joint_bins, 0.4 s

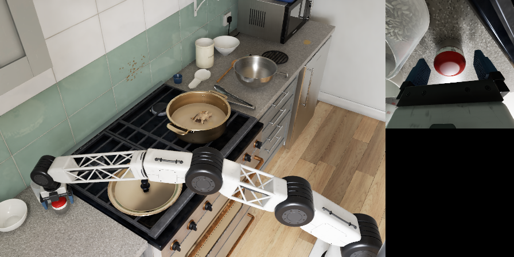R joints -26 55 6 40 0 78 65, 1115 538 53, 1 0 -100, -63 -78 0, 94. Camera 65 1016 1285, 44 -62 -65, -82 -57 -2

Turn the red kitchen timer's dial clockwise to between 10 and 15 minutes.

128 126 122 123 128 141 128 255
